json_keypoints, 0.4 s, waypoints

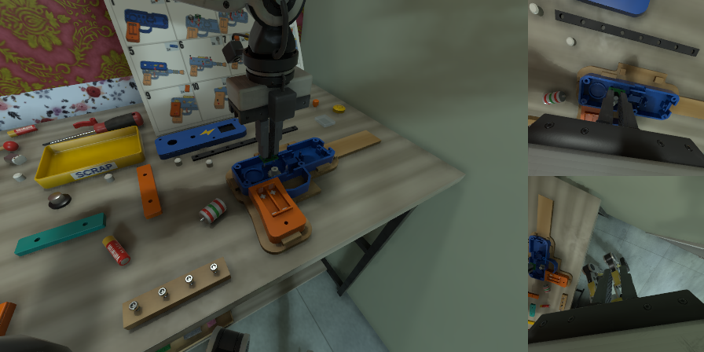R 322 -269 242, 0 0 -100, -26 -97 0, 15. L 413 72 56, 0 0 -100, 63 -77 0, 10. Base. Head 12 45. Camera 120 17 286, 69 15 -71, 21 -98 0
{"right": {"points": [321.8, -269.0, 362.3, 326.3, -252.0, 242.2, 317.1, -286.1, 242.3]}, "left": {"points": [412.9, 71.7, 175.8, 422.8, 60.4, 55.9, 403.9, 83.5, 55.8]}, "base": [0.0, 0.0, 0.000], "head": [0.211, 0.785]}

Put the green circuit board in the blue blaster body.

{"right": {"points": [321.9, -268.7, 362.2, 326.1, -252.1, 242.1, 317.3, -286.3, 242.3]}, "left": {"points": [412.5, 71.1, 168.2, 421.7, 60.7, 48.2, 404.2, 82.1, 48.2]}, "head": [0.205, 0.784]}
